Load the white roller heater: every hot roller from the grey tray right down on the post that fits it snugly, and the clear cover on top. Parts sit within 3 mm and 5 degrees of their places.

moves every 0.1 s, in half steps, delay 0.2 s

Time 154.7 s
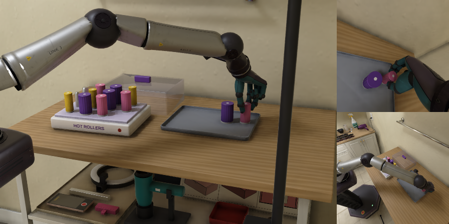C520 R560611558500600499571500570024t514526624i525566626m506565625r490540562l479539557e458543516

hold
R498494498r500501497l500501498
R498482498
R497462496
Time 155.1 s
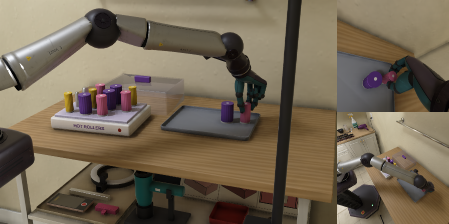C520 R560611558500600499571500571024t514526624i524566626m506565625r491540559l479539554e458543516

R493438493r499501499l500501498
R488418490
R480400484
R473386479r500502499
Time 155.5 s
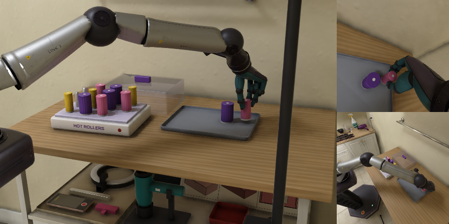C520 R560607558500600499571500571024t515527624i524567626m506565625r490541557l479541552e458541516

R458382476500492502500
R441388479500484502500e453422489
R418408486500474500500e439416492
R397428496500468500500i499490497l500501500
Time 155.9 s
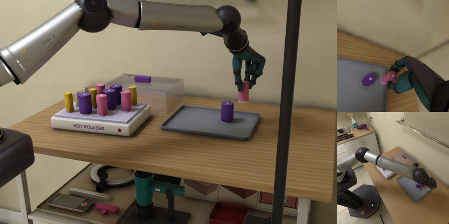C520 R557591555500600500571500571024t515527624i524567626m506565625r490543556l478541551e453531514

R382448503500466500500t502515496m500494498
R375462509500464500500t502517496i498489497
R372472512500464500500t502519495i498488497m499493498
R370476514500462502500
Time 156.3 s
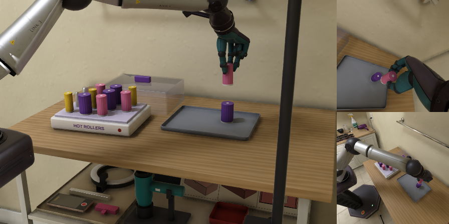C520 R540577554500600500557500582024t514526624i525566626m507565625r490543556l478542551e439514512

R367480517500462502500
R367482519498462502500e424444479
R367486517498462500500e426450476
R369488516498464500500e429454473
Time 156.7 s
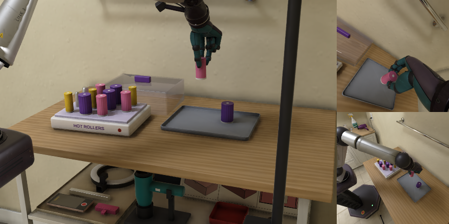C520 R522574557500600500542500591023t514527624i525566626m506564625r490543556l478542551e430505509

R368492514500464502500e434458466
R368494514500464502500e438462464
R368496514500462502500e441466463
R369494516500462500500e443470462
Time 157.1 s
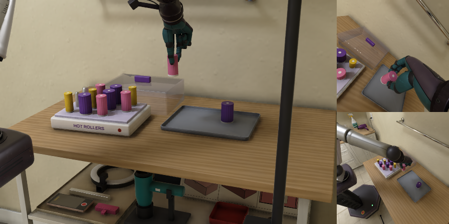C520 R502572560501600499523500597023t514527624i525566626m506564625r490543556l478542551e418497505

R369494516500462500500
R369494516500462500500
R366494515500464502500
R368496514500464502500
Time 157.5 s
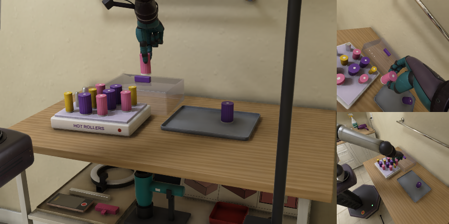C520 R481572563501600500502500600023t514527624i525566626m506564625r490543556l478542551e409492498

R368498514500464502500t504518495i497488496
R371500516500462500500
R371500516500462500500
R371502516500462500500
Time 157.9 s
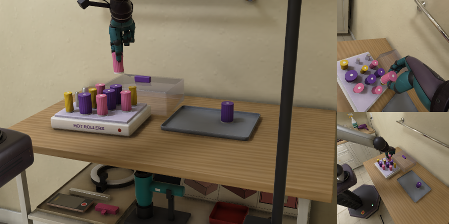C520 R460571566500600500482500598023t514527624i525566626m506564625r490543556l478542551e401489492

R372510514498466500500
R378522514500468502500
R406544511500478502500
R440564506
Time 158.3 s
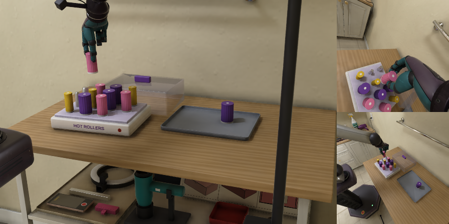C520 R440572569501600500463500593023t515527625i524566626m506564625r490543556l478542551e396487486

R472570502
R489562498
R497540496500500500500
hold
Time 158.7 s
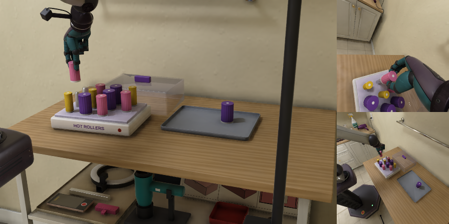C520 R427581571500600500454500589023t515527625i524566626m506564625r490543556l478542551e396487487

hold
Rt502519495m501495498
hold
hold
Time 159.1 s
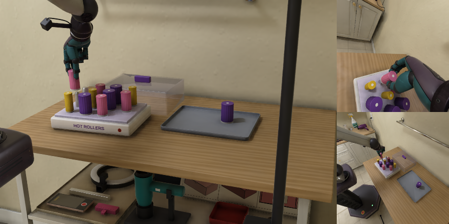C520 R427586570500600500454500589023t515527625i524566626m506564625r490543556l478542551e397487489

hold
Rt502516496i498489497
R502500498t501513497i499490497m500496499
hold
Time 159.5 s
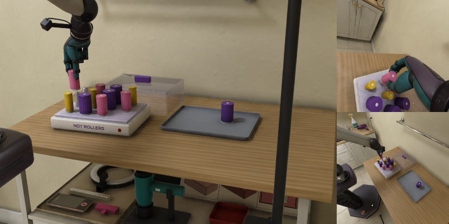C520 R427586570500600500454500589024t514527625i524566626m507564625r490543556l478542551e397487489

hold
Rt502514497
R502498498
hold
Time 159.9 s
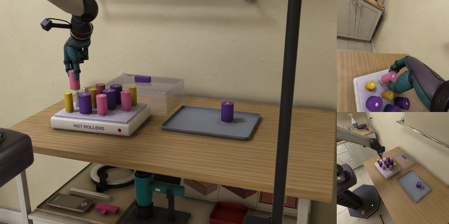C520 R427586570500600500454500589024t513526625i525566626m507565625r490543556l478542551e397488489

hold
R502500500
R503504504
R504506507
R504508509t504514496
R504510507
R503512504
